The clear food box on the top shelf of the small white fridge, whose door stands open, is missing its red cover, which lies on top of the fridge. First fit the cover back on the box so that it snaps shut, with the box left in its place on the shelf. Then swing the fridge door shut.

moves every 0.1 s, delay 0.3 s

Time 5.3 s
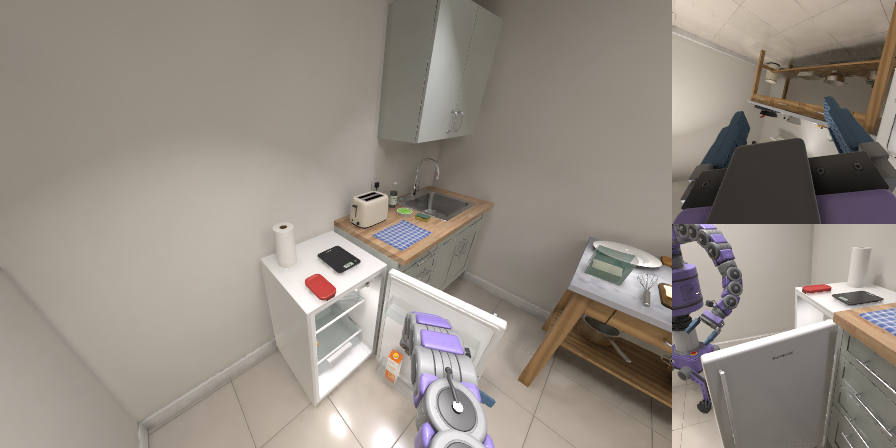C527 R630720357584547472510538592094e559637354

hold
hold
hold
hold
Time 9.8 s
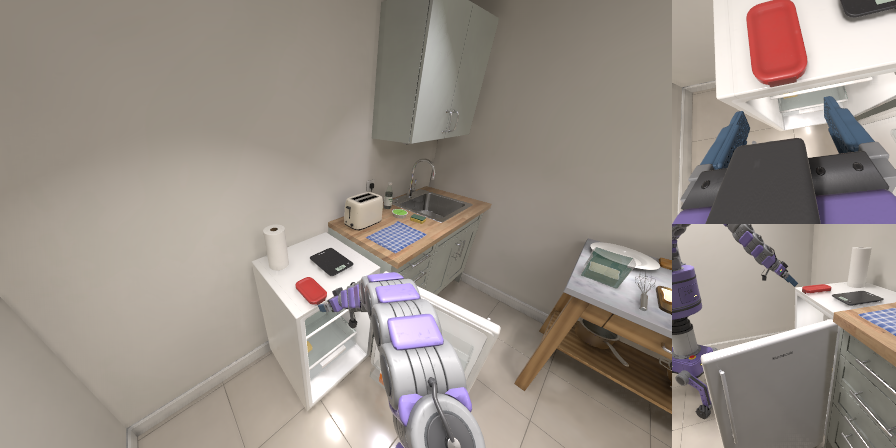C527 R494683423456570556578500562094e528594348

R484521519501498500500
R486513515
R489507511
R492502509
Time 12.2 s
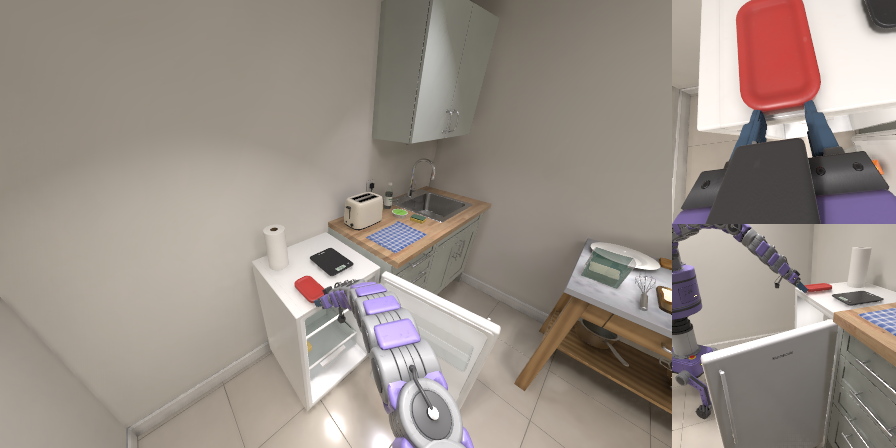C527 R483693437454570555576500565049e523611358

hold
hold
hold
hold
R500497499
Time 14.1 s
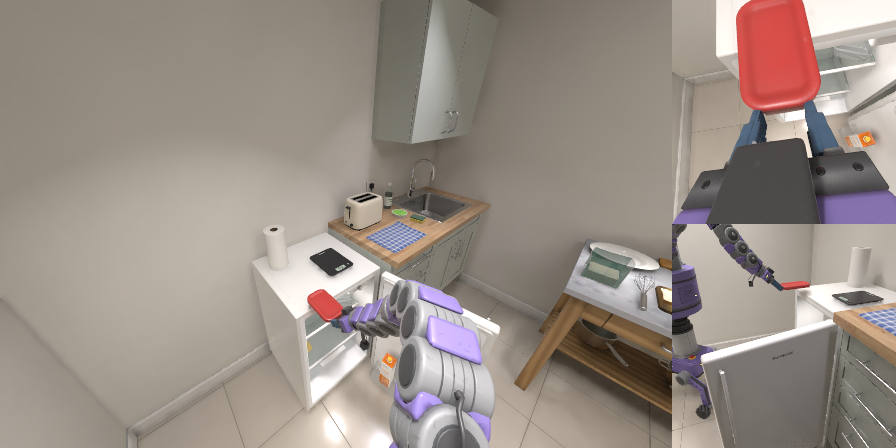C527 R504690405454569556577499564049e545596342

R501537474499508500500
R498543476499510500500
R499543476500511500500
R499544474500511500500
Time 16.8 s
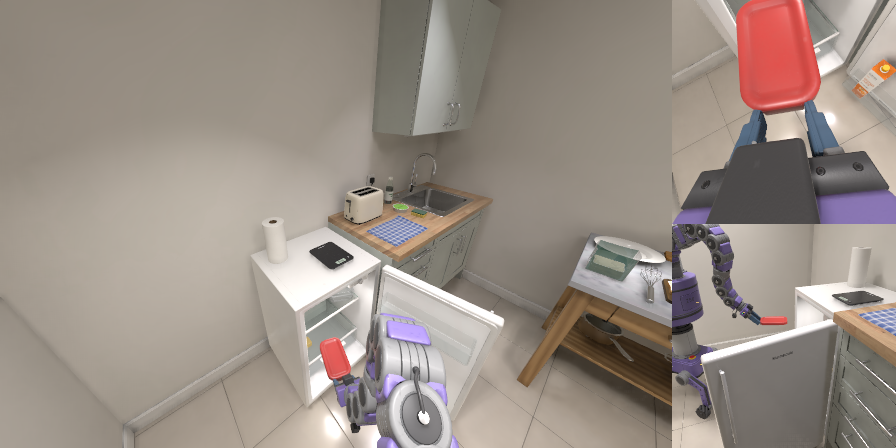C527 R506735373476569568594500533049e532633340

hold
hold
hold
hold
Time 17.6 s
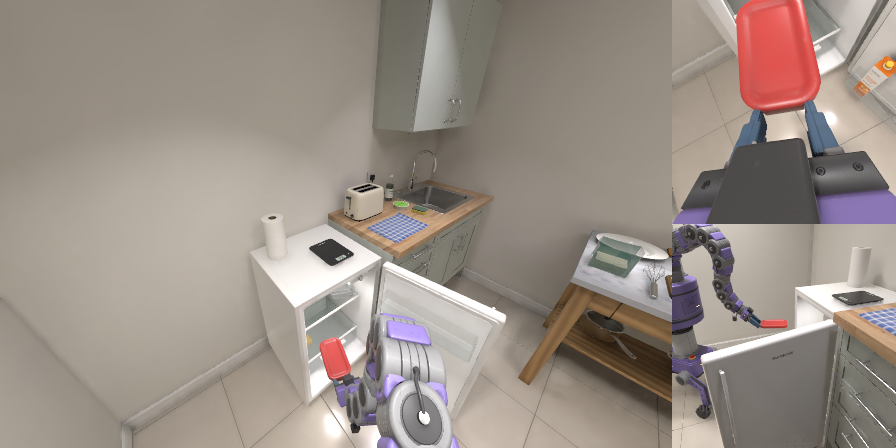C527 R506734373476569568594500533049e533634340

B540498501
B548498501
B556498500
B561498500
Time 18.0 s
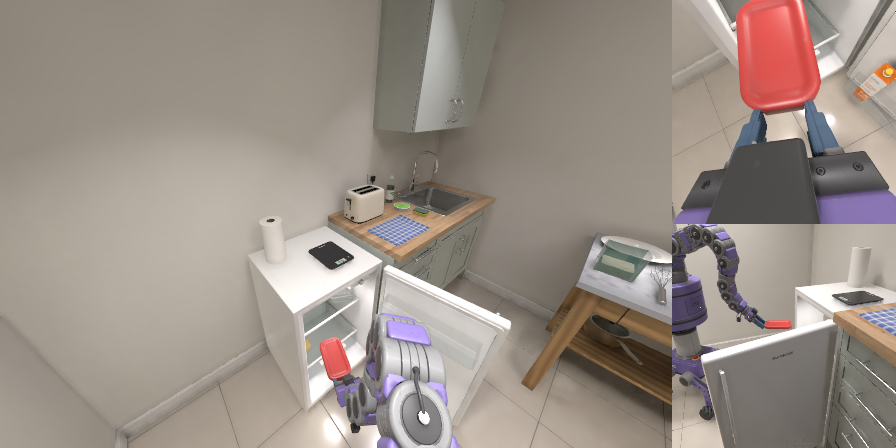C527 R506734373476569568594500533049e533634340

B565498501
B566497501
B565497501
B563498501
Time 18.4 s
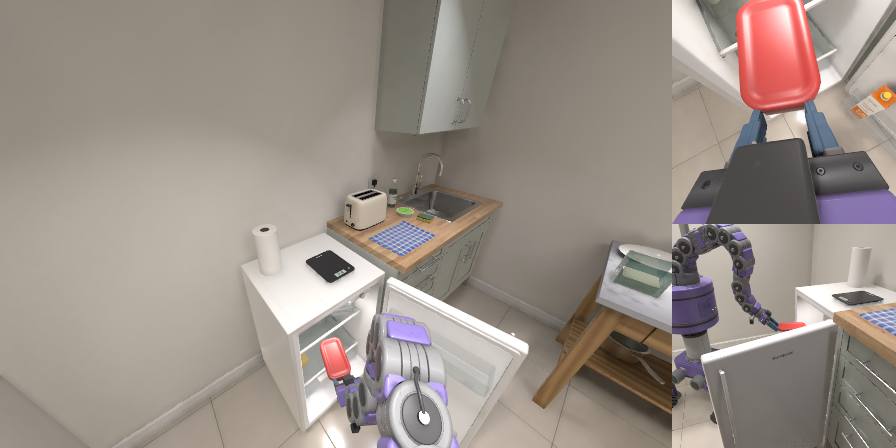C527 R506734373476569568594500533049e533634340

B558498500
B551498500
B543498501
B535499501
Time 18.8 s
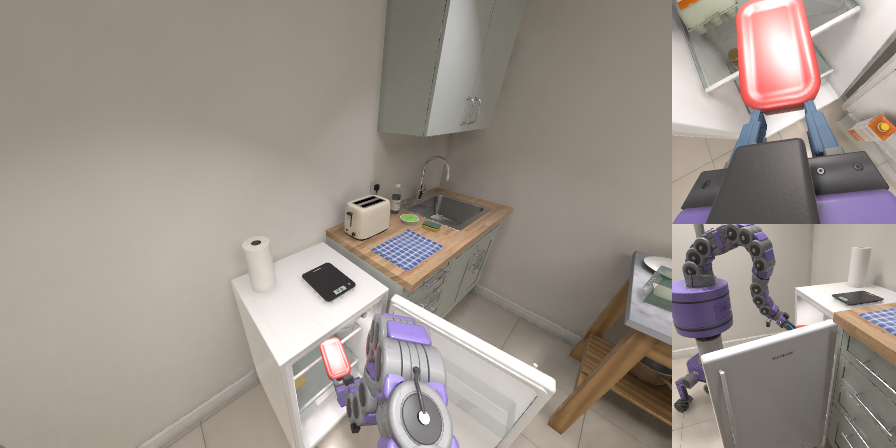C528 R506734373476569568594500533049e532634339

B524499500
B513499500
hold
hold
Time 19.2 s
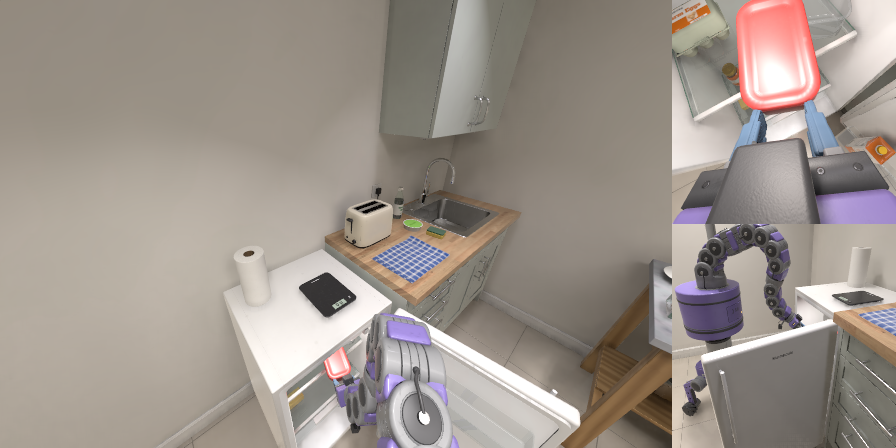C528 R506734372476569568594500533049e532634339

hold
hold
R502514501
R503530503500499500500
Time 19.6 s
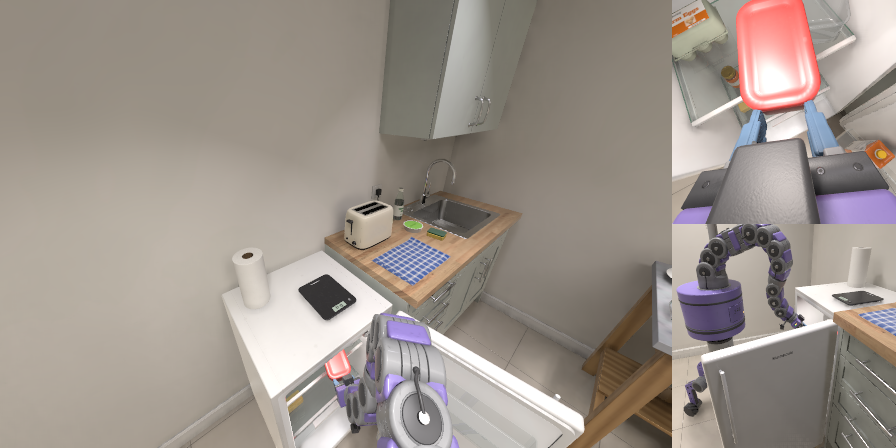C527 R506734373476569568594500533049e532634340

R503537504
R502534505500499499500
R500522506
R498508510
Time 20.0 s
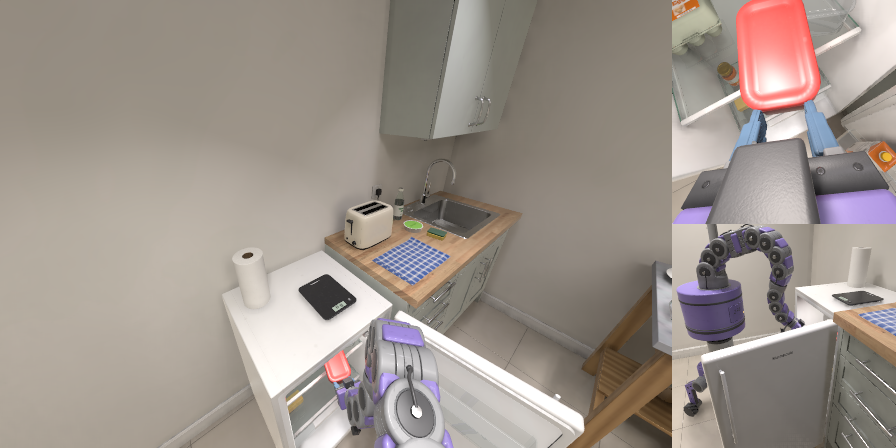C527 R507743374475569568594500534049e532640341

R497499512
R496498510
R496497510
R497498510
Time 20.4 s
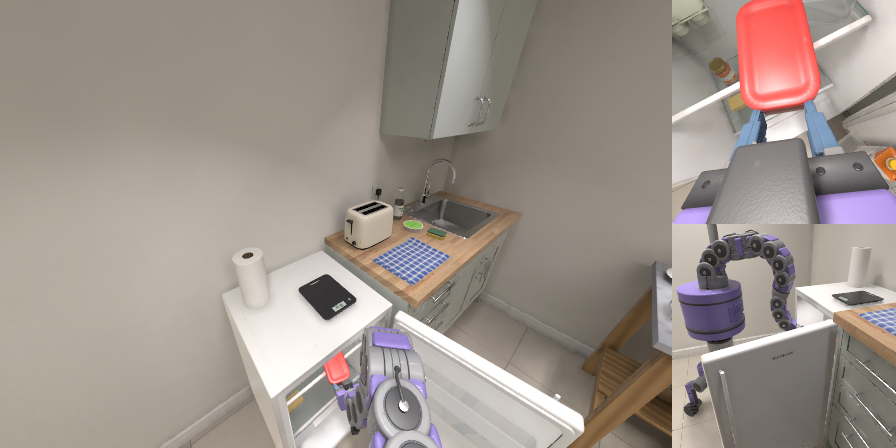C527 R506751379475570567594500535049e529649343

R497498510
R495497510
R495497510
R496498509
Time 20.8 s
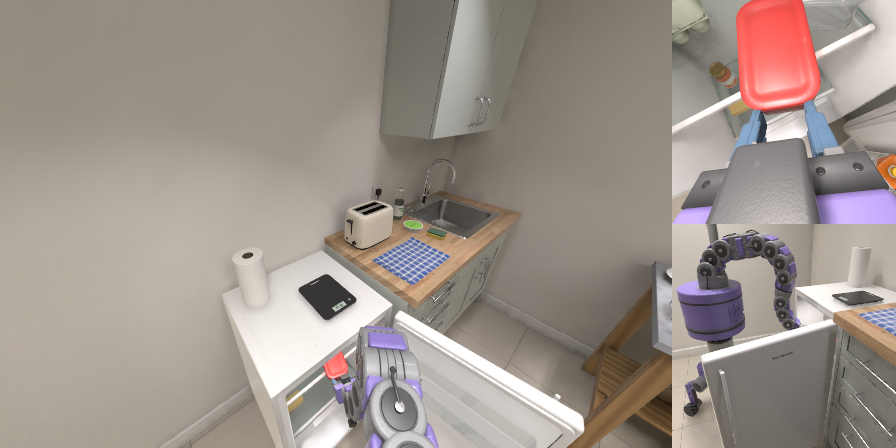C527 R504751383475570567594500535049e527649344

R496499509
R495499508
R496498509
R497497509
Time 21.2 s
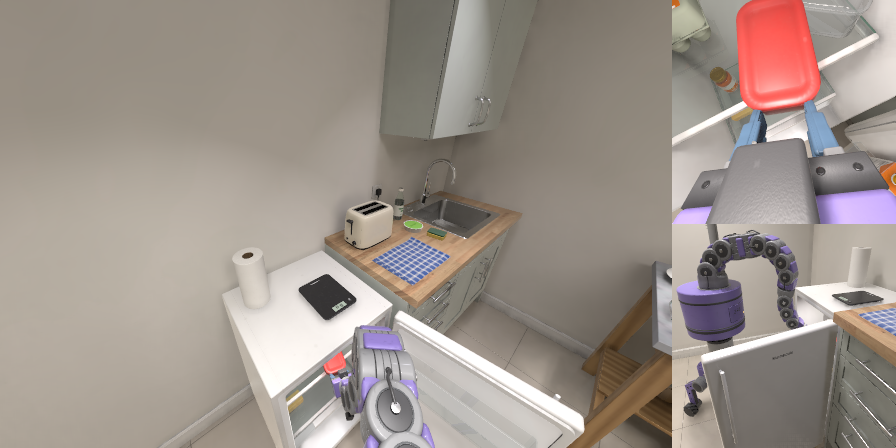C527 R502751388475569567594500535049e523648345

R497497509
R496498509
R495498509
R495498508
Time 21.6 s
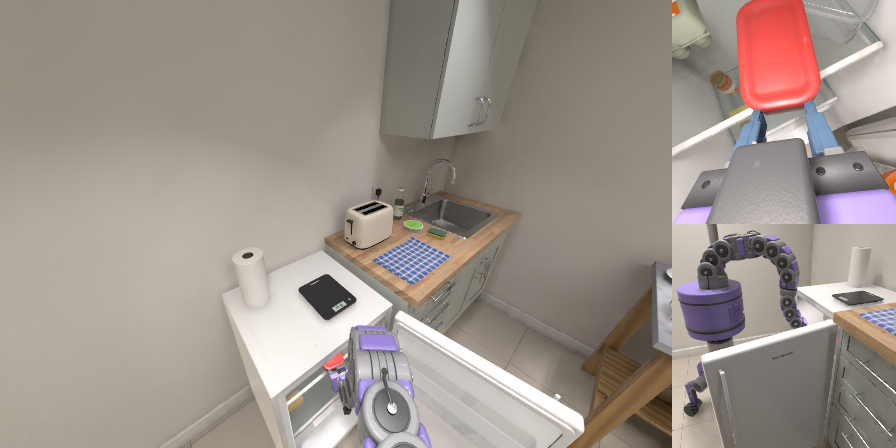C527 R500751392475569567594500535049e521648346

R497498505
hold
hold
hold
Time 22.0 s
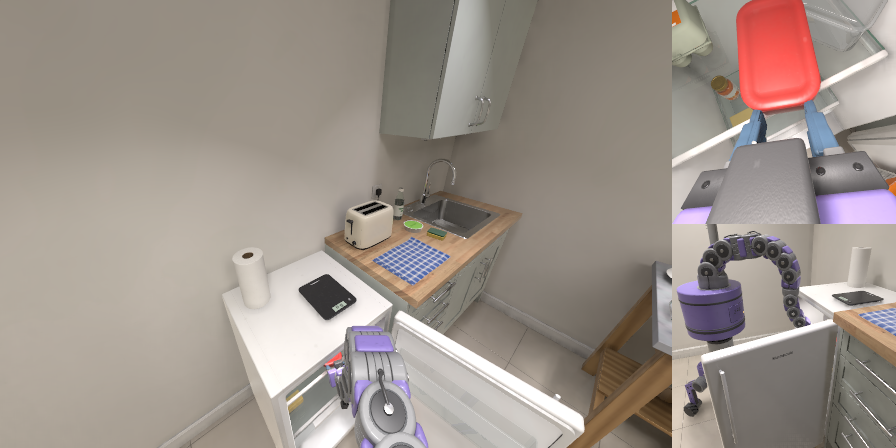C527 R498751396475570567594500535049e518648347

hold
hold
R502499500
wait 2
R501498500
hold
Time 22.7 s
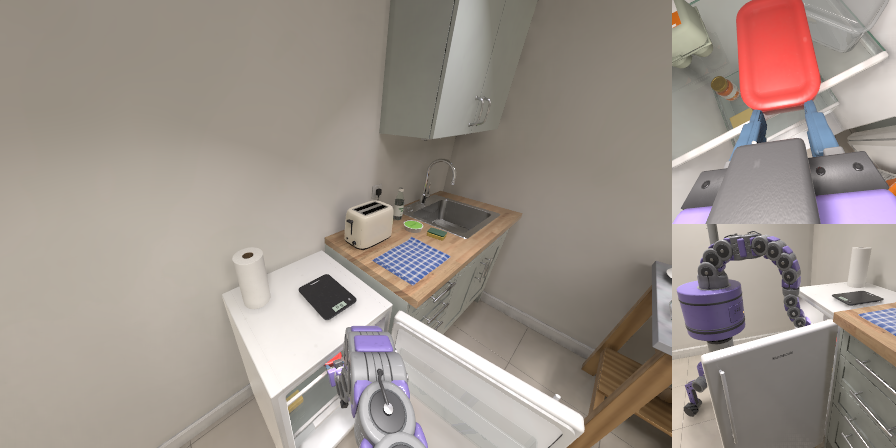C527 R498751396475570567594500535049e519648347

R500497499
R499494498
R499490498
R499488497499500500500
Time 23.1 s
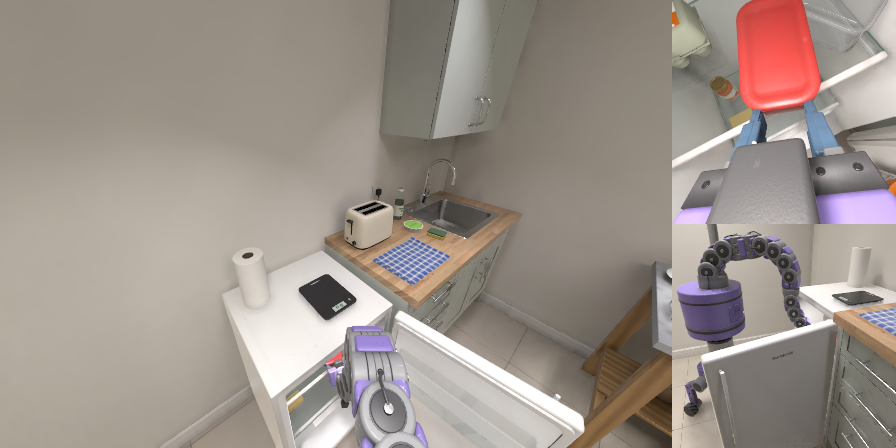C527 R498751396475569567594500535049e519648347

R503488497
R517492499500501501500
R531497502
R539500502500501500500
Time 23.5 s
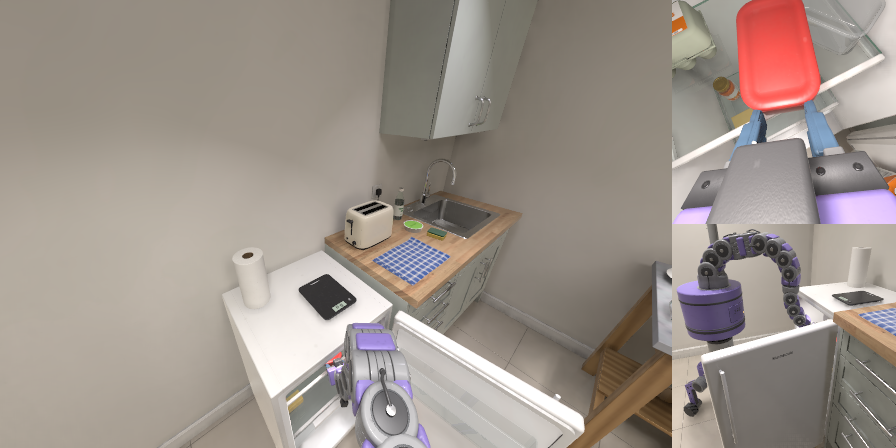C527 R498747395475570567594500535049e519645347

R541499502500501500500
R540497502
R538497502500501500500
R531499501
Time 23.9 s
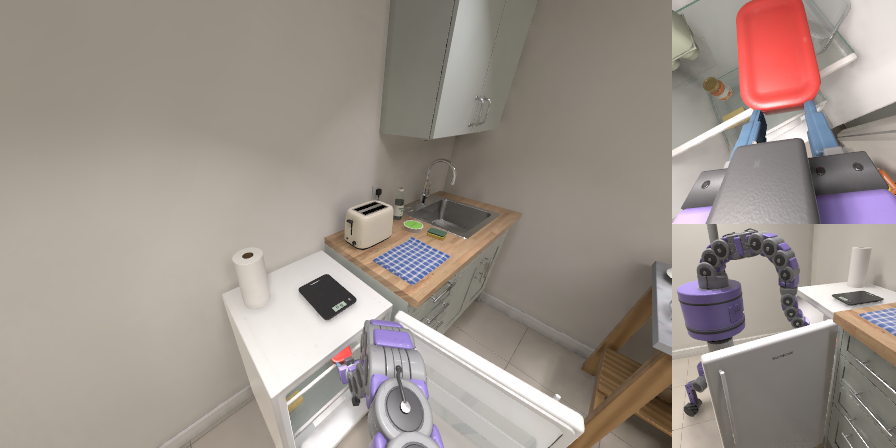C527 R513747396476570567594500533049e535644348

R523503500
R513508500
R505510499
R504505495
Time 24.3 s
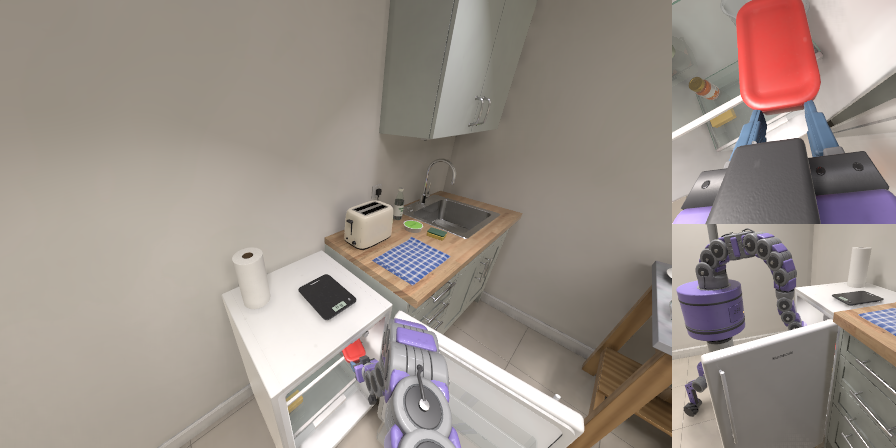C527 R527747397477570567595500533049e547644348

R505499491501499500500
R503498488500497500500
R499499487500496501500
R498499488500496501500
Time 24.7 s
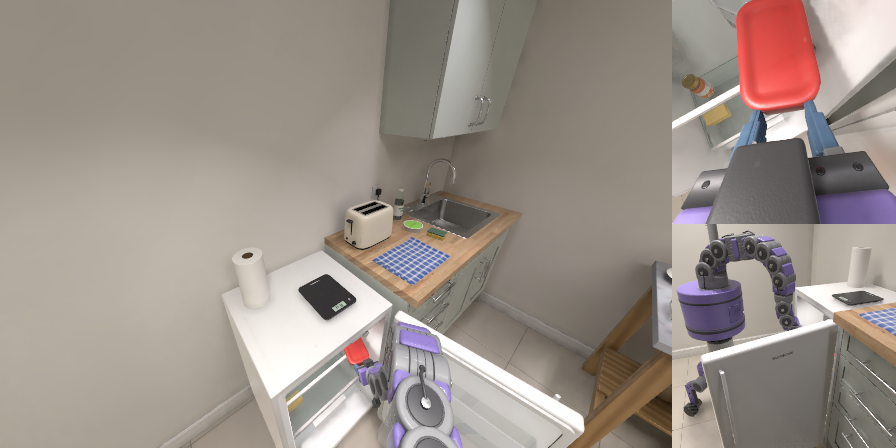C527 R529750395477570568594500533049e549647347

R497499488500496500500
R495499488500496500500
R493499489500497500500
R493498491500497500500
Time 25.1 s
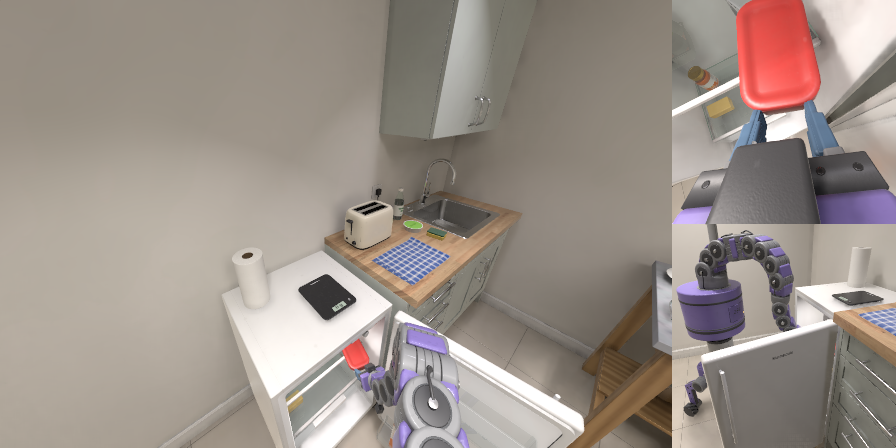C527 R528750391473570566593500538049e552647346

R492498492500497500500
R492499492
R491500492500498500500
R491499493500497500500
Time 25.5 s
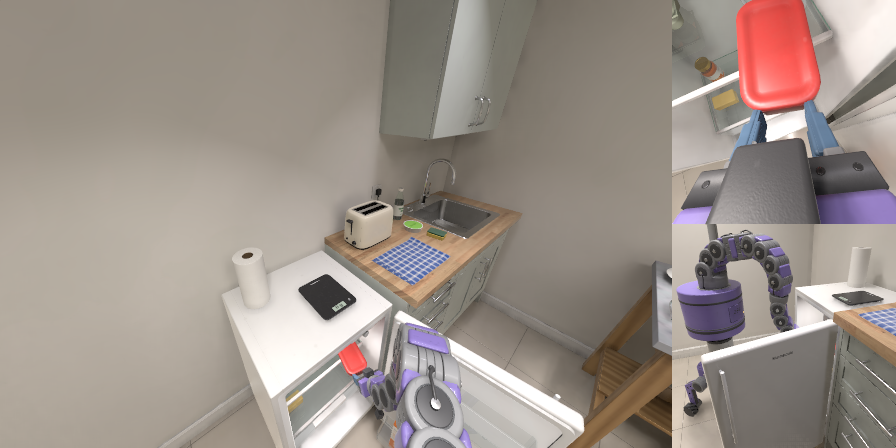C527 R526750386470570565591500542049e552647345

R491497493500497501500
R495490496
R500484500
R501487502e505490499
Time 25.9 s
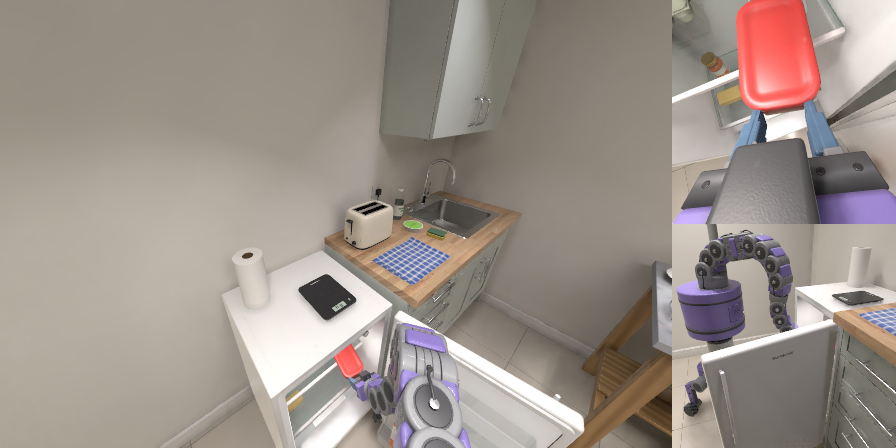C527 R521750383467570563589500546049e550647345

Re504499499
hold
hold
R495500512502500499500
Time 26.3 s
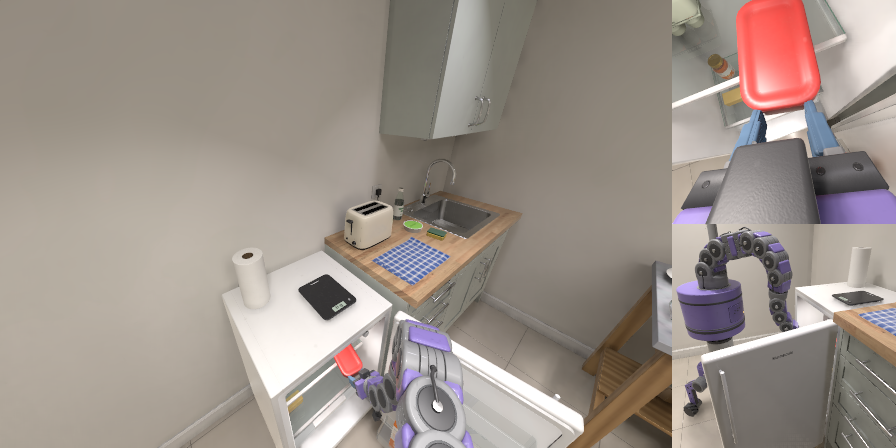C527 R521746383467570563589501546049e552644344

R490502526503500498500
R487502531503500498500
R486500531503500498500
R486500532503501498500
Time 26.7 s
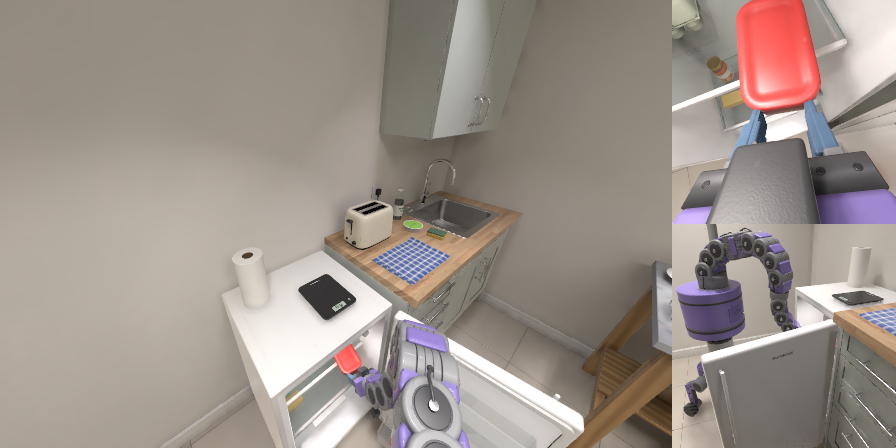C527 R519747387467569564589499546049e550644345

R487501530503501498500
R488500526503500498500
R490501520502500499500
R492501515502500500500
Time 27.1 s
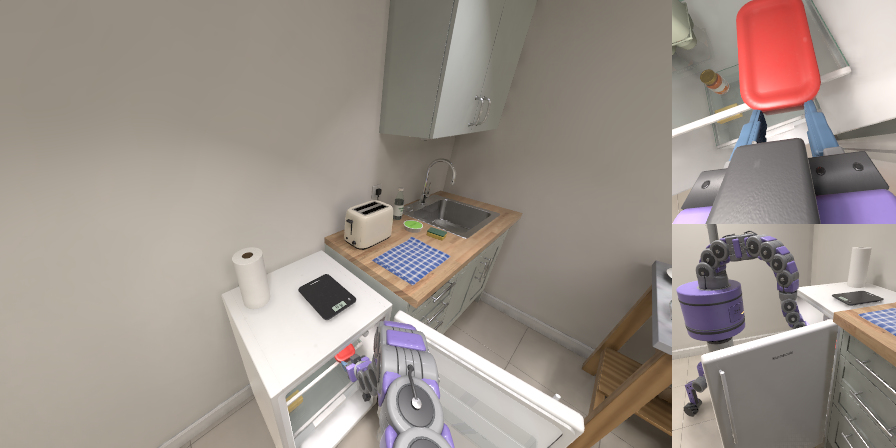C527 R513748403469567567589495546049e537647350

R495501510
R498500504
R500498501501501500500
hold
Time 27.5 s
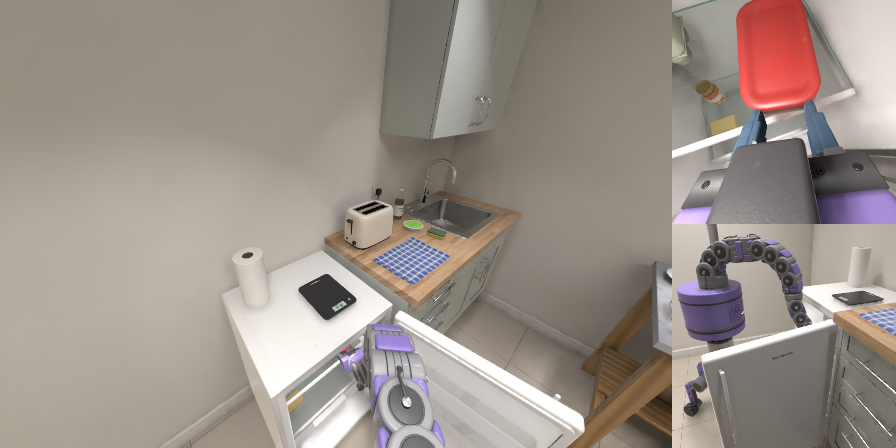C527 R509750410469566569588493546049e532650352

hold
R500499500
R500499501500498500500
R500499502500497501500
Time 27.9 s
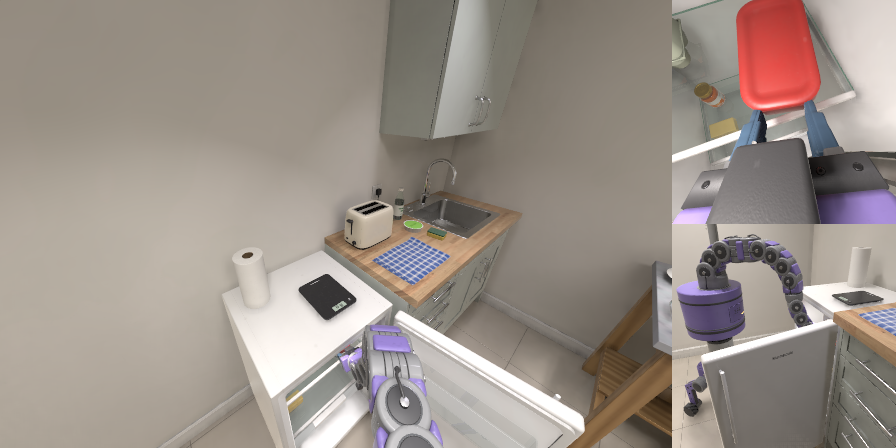C527 R509749411470566569589492545049e532650352

R500499504
R499498505
R498498504
R498498502500500500500
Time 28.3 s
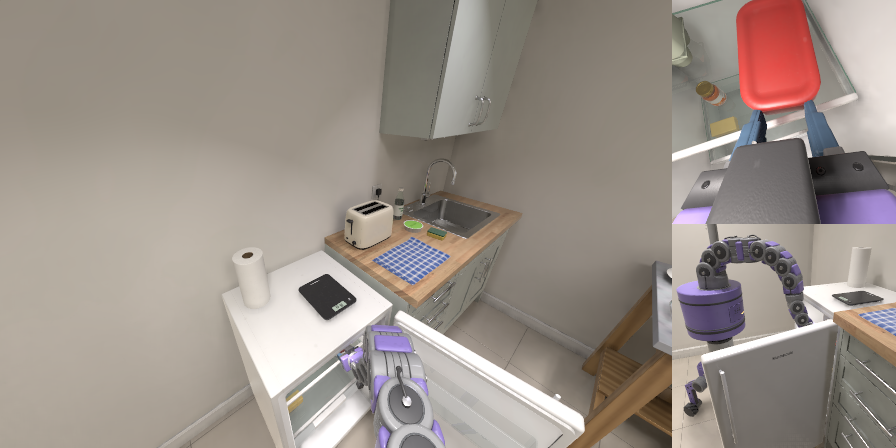C527 R509750411468566568588493548049e533651353

R499501500498500499500
R501503498496500498500
R502502498497500498500
R503500499
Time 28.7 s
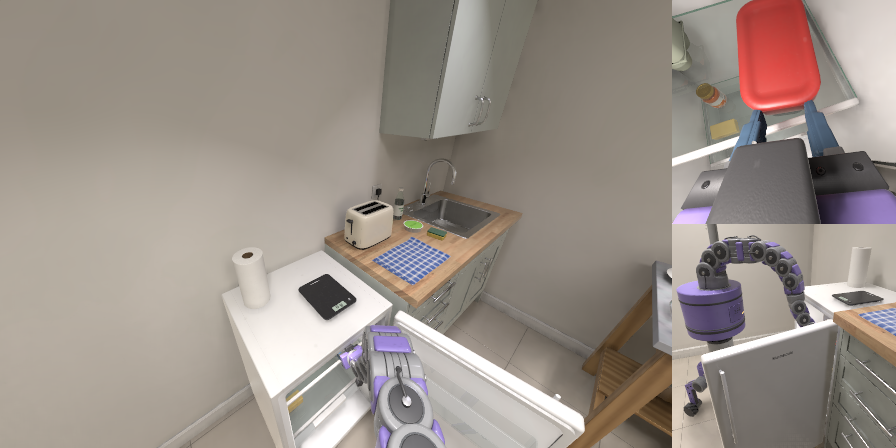C527 R508750413468567568588493548049e532651354

R503499501
R503499502
R502500501499500501500
R501501500
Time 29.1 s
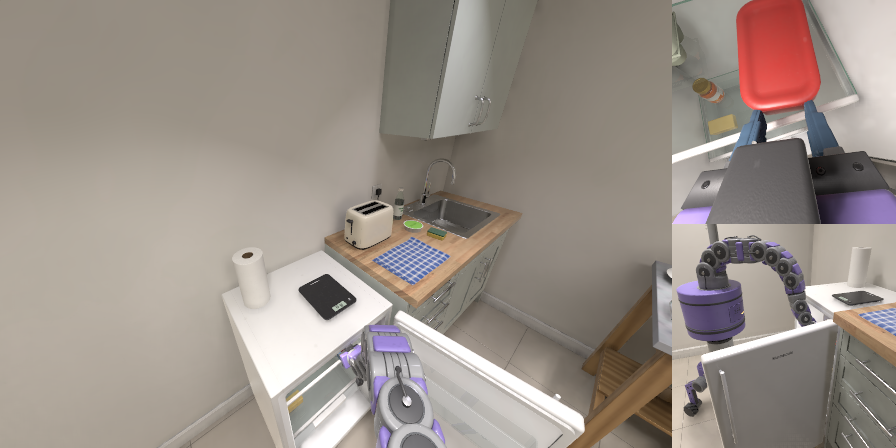C527 R509751413470569566587493548049e531651354

R502502499499500502500
R501502498499500502500
hold
hold
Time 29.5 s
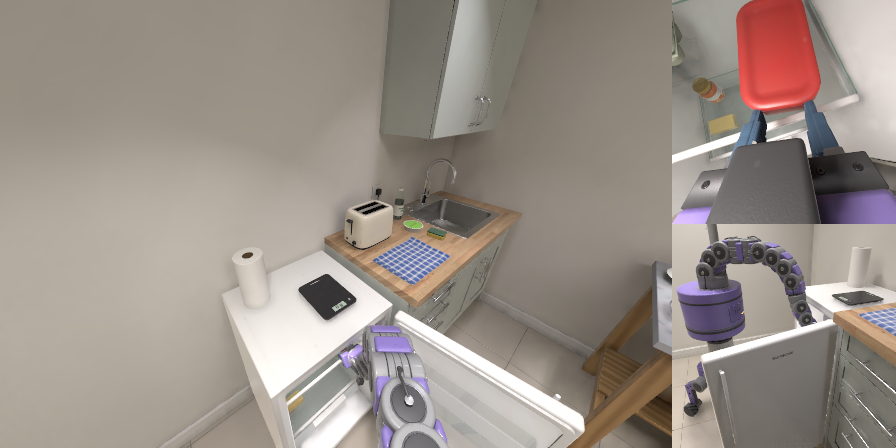C527 R510752414468570564587495548049e533652354

hold
R501498500500500500514
R500498500500500500511
hold
hold
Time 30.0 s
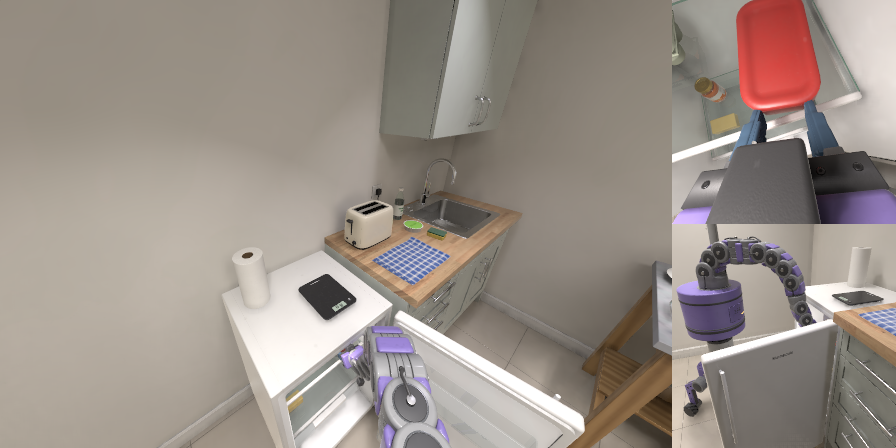C527 R509753414468570564588496548049e533652354

R502497497
R504494494500500501500
R502488495502501503489
R498482499504502505500
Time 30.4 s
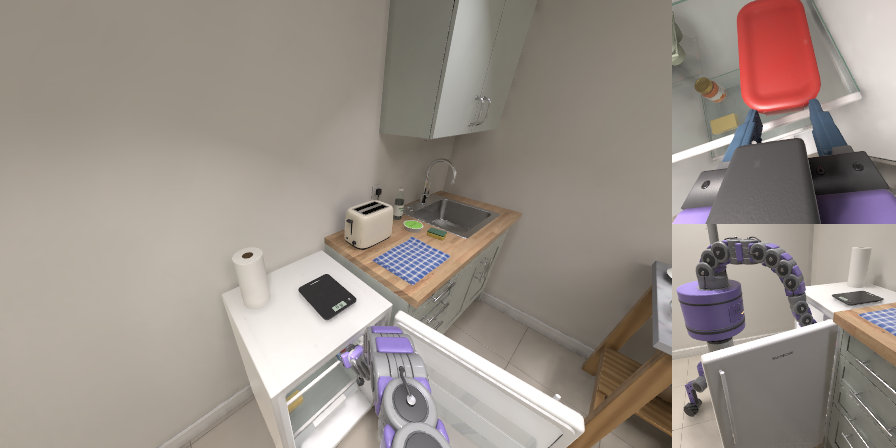C527 R510753413468570564588496548060e533652354

R493482508506504506467
R489485522510507507500
R485488529512507506470
R484492529512504505500
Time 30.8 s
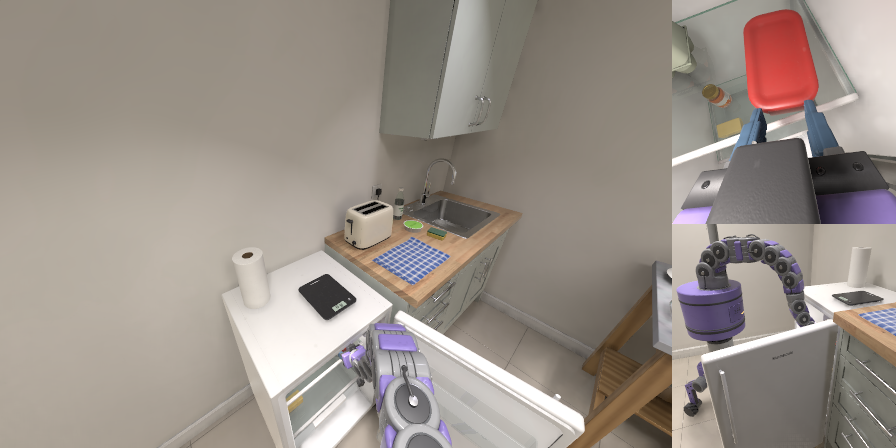C527 R509747414466564569589499545040e534649354

R484495528512502505478
R485496529513501505500
R488498520510501504500
R495498508
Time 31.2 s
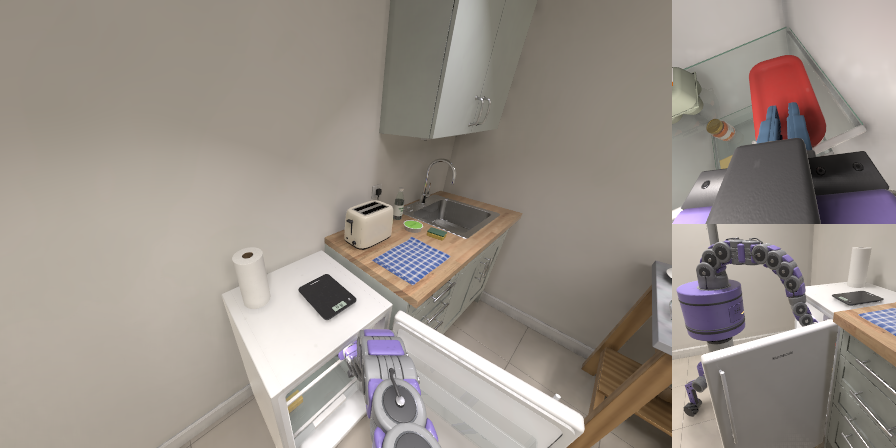C527 R503744425466550580592500539008e528655354

hold
R501498499
hold
R501499500
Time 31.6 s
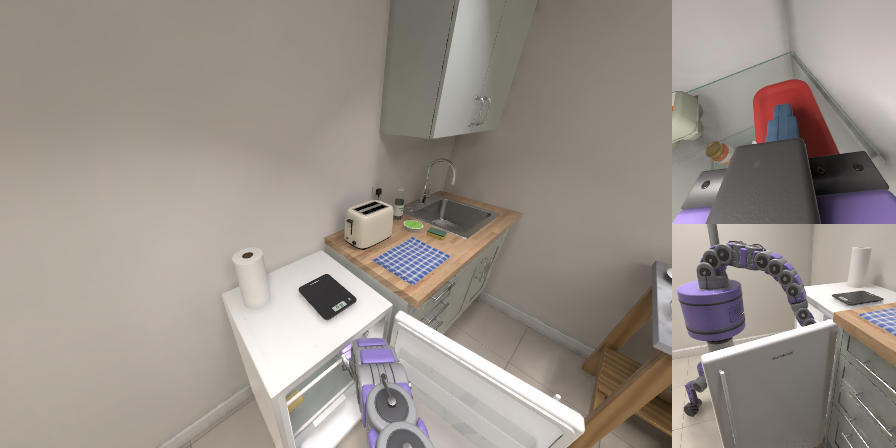C527 R499743432465540585593500538000e524664354

R502501501
R502502502
R502502501501501500500
R502503501
R501503500
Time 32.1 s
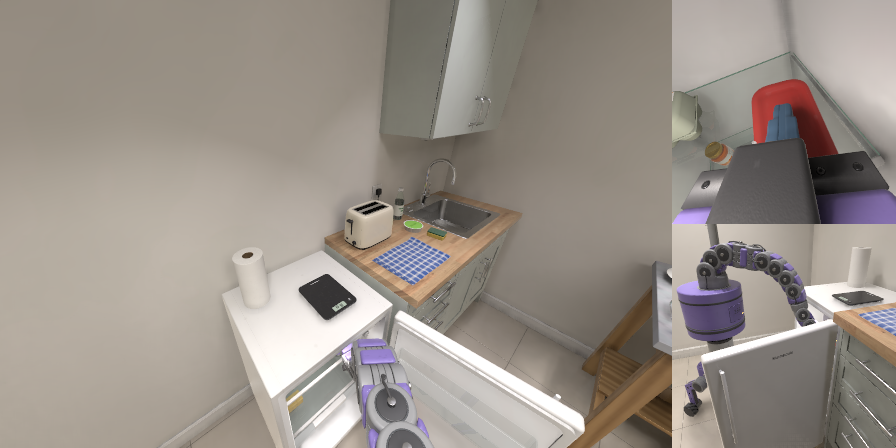C527 R499744433465540585593500538000e525666354

R501503500
R500503499
R500503499
R500502500
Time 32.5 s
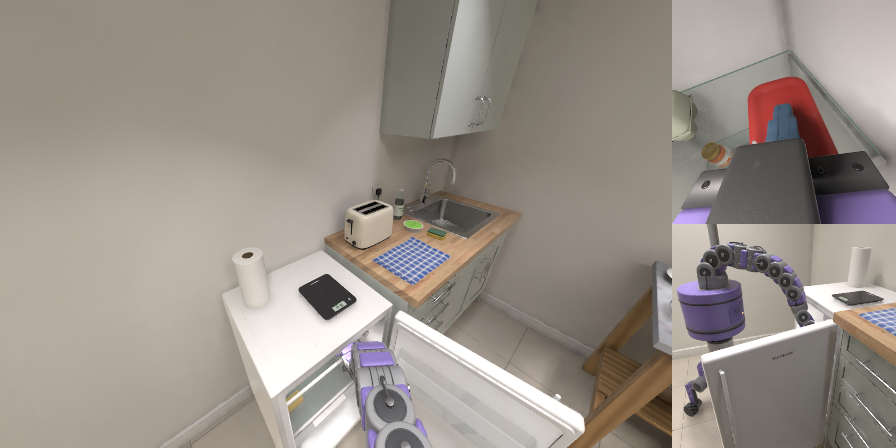C527 R499746434466539585593500537000e524668353

R501502500
R501504499
R501506499
R500508498
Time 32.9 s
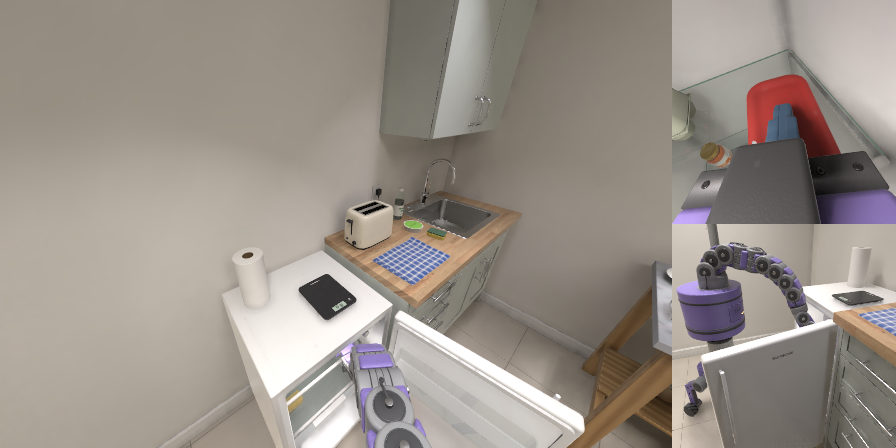C527 R499748434466539586593499537000e524670353

R500499500500500500500
R501499499499500500500
hold
hold
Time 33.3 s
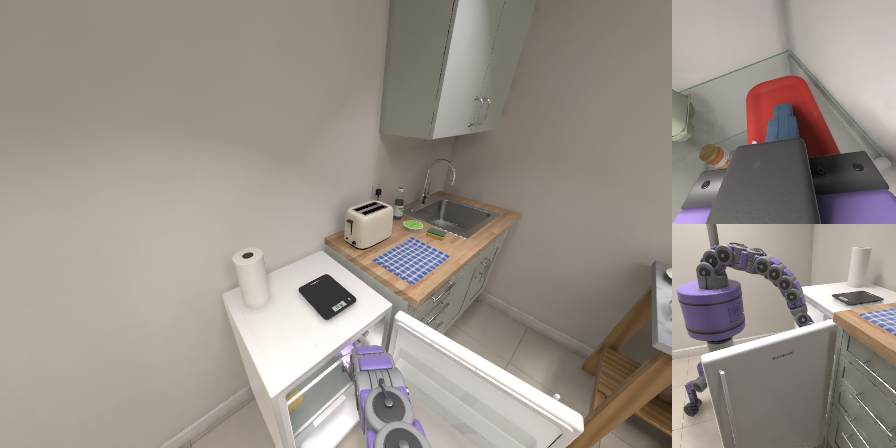C527 R499748435466537586593499537000e524672354

hold
hold
R500499497499500500500
R498499495
R496500493
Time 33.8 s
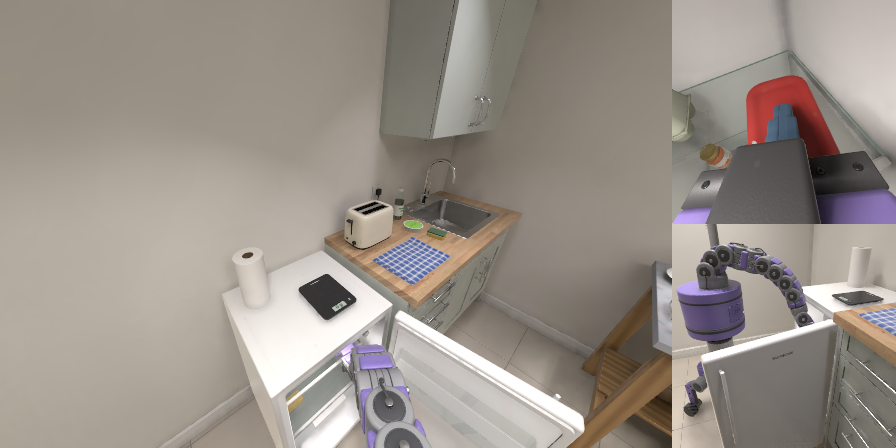C527 R499748434466538586593500537000e524671353

R495500492
R495501492
R495500494
R497494496
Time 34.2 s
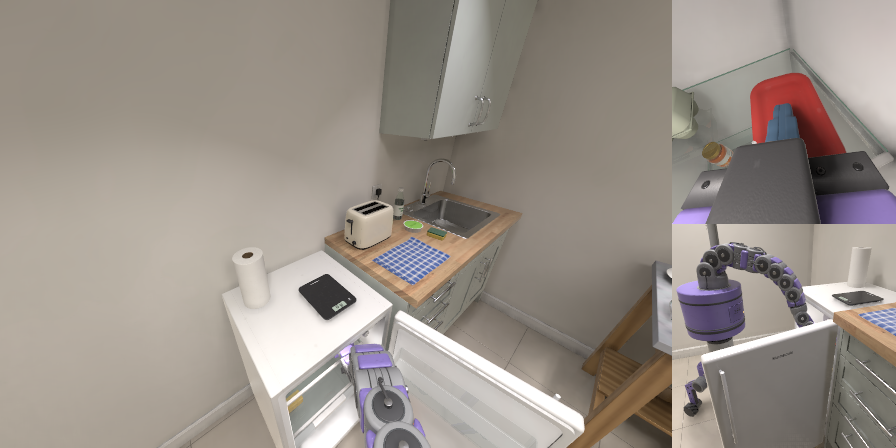C527 R498748432466538586593500537000e523670353

R498488496499500499500
R494489487498502499500
R489497476496504499500
R486499473495505499500
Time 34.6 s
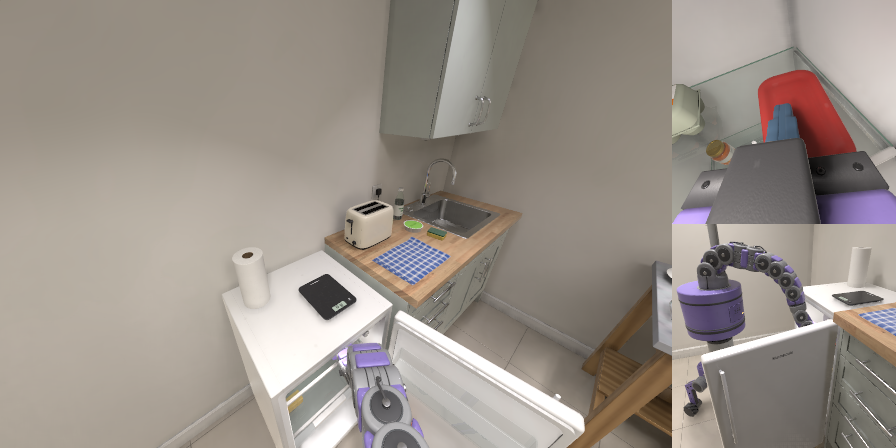C527 R496745430466539586593499537000e521666352

R485499472495505499500
R485499472495506498500
R486502472495505498500
R490506481497504499500
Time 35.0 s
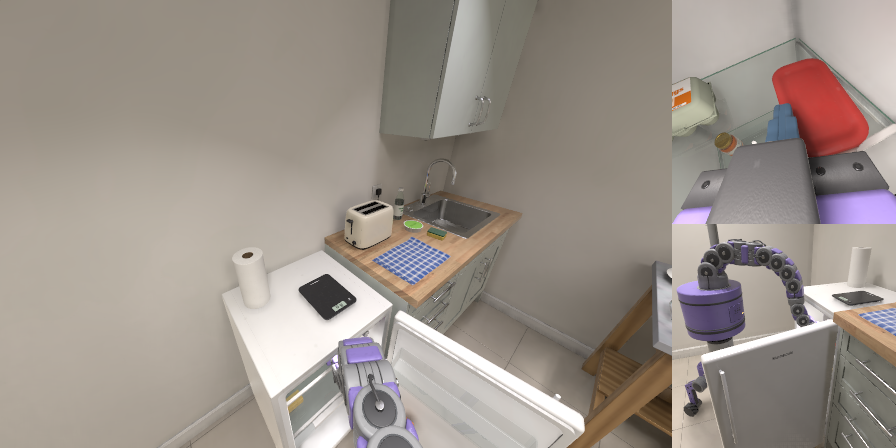C527 R490745419472545585595500531000e511660349

R497512490498502499500
R501515495498501500500
R503513498
R503507499
